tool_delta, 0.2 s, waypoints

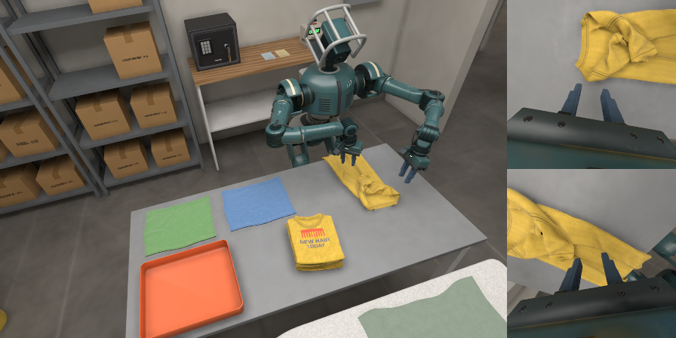R 354 914 999, 13 99 6, -83 8 55, 36. L 555 902 868, -21 97 -12, -11 9 99, 36. Base. Camera 1818, -6 68 73, 100 9 0

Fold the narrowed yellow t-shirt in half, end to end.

R528480494503497511500 L498499502500502497500
